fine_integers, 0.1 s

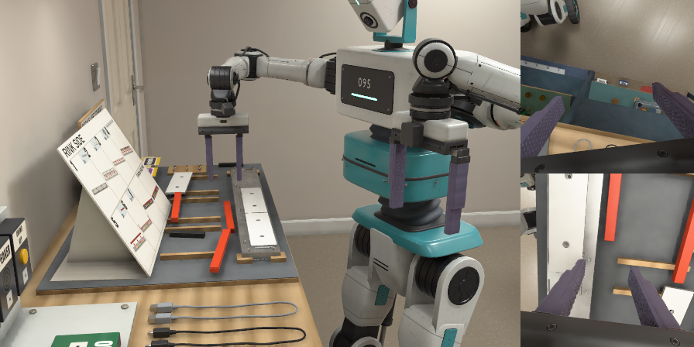R 392 -270 82, 0 1 -100, 92 -39 0, 62. L 310 399 180, 0 0 -100, 0 100 0, 128. Base. Camera 972 1128 531, -42 -86 -28, -90 44 -1
39246,-26973,8217,-26125,-17328,-64,6238,30954,39947,18049,-6,31411,-23,12800,0,0,0

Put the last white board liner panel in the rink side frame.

41130,-31406,8917,-26343,-17143,-9,6238,30962,39956,18036,-9,31415,-11,12800,-2,8,5
